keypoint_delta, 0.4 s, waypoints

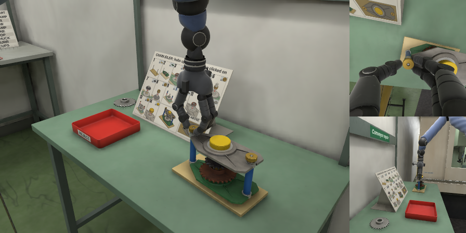R 55 405 773, 0 100 0, 77 0 -63, 26, tips 0 -25 176, 15 23 178, -15 24 178. Base. Camera 562, 0 44 90, 100 0 0

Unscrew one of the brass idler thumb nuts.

R503501501530500524469500476t500497500i500504500m500503500 B500500500
